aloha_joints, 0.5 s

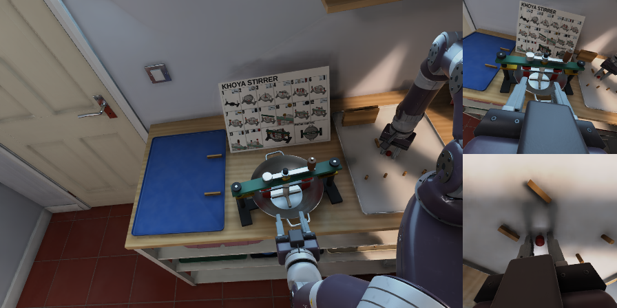R joints 88 55 43 73 0 9 26, 70 -550 17, 0 0 -100, -92 40 0, 30. L joints -26 12 84 71 -51 -58 11, 380 -131 228, 29 -87 -40, -95 -32 0, 51. Torso joints 906. Base. Camera 339 147 937, 29 -52 -80, -95 -26 -18
[-0.453, 0.213, 1.458, 1.241, -0.884, -1.008, 0.191, 0.54, 1.542, 0.964, 0.746, 1.275, -0.006, 0.156, 0.449, 0.32, 0.906, 0.000, 0.000, 0.000]

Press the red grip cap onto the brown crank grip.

[-0.453, 0.214, 1.458, 1.241, -0.883, -1.008, 0.191, 0.54, 1.541, 0.966, 0.744, 1.273, -0.008, 0.158, 0.453, 0.00, 0.906, 0.000, 0.000, 0.000]
